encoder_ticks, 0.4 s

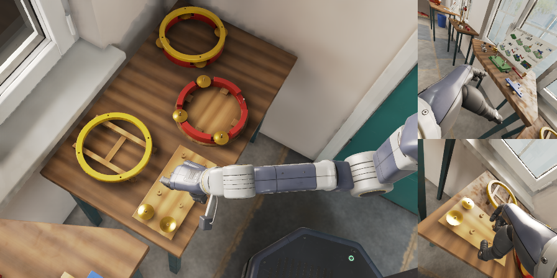R joints 8 9 -30 86 -17 -61 35, 502 -117 62, 2 -1 -100, 99 -16 2, 31, tips 16 15 108, 16 79 108, 6 44 74, -10 40 66, -21 39 59. L joints 8 -38 -3 142 -14 -37 81, 385 234 313, 78 -38 -50, -46 -89 -5, 96, tips 15 12 123, 21 -106 124, 4 -106 125, -13 -107 122, -28 -104 102. Torso joints 510. Base. Camera 425 204 1122, 5 -42 -91, -96 -26 7
2142,2147,1709,3022,1857,1354,2451,31,16,15,108,16,79,108,6,44,74,-10,40,66,-21,39,59,2143,1611,2016,3667,1889,1631,2971,96,15,12,123,21,-106,124,4,-106,125,-13,-107,122,-28,-104,102,510,0,0,2048

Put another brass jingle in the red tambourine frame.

2102,2237,1619,2909,1927,1408,2445,31,16,15,108,16,79,108,6,44,74,-10,40,66,-21,39,59,2143,1612,2017,3668,1889,1630,2970,96,15,12,123,21,-106,124,4,-106,125,-13,-107,122,-28,-104,102,510,0,0,2048
